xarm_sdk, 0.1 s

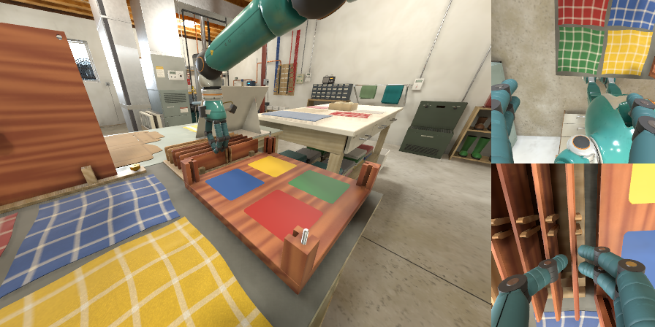R 625 -335 79, 0 0 -100, -100 -1 0, 12, tips 0 -15 145, 12 14 147, -12 14 147. L 333 286 525, 0 0 -100, 0 -100 0, 126, tips 0 75 145, 12 -74 147, -12 -74 147. Base. Head -42 25. Camera 176 -62 259, 67 -61 -42, -67 -74 0
right.set_servo_cartesian([624.9, -334.7, 79.4, 179.9, -0.1, -89.5])
right.set_gripper_position(81)
right.move_thumb(0.0, -15.2, 145.3)
right.move_index(11.5, 14.0, 146.9)
right.move_middle(-11.5, 14.0, 146.9)
left.set_servo_cartesian([333.4, 285.9, 525.4, -179.9, 0.1, -0.1])
left.set_gripper_position(850)
left.move_thumb(0.0, 75.1, 145.4)
left.move_index(11.5, -74.1, 146.5)
left.move_middle(-11.5, -74.1, 146.5)
base.move(0.0, 0.0, 0.0)
head.move(-41.9, 24.9)

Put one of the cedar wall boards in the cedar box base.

right.set_servo_cartesian([625.0, -334.6, 73.9, 179.9, -0.2, -89.5])
right.set_gripper_position(79)
right.move_thumb(0.0, -14.9, 145.1)
right.move_index(11.5, 13.0, 146.4)
right.move_middle(-11.5, 13.0, 146.4)
base.move(-0.1, -0.2, 0.0)
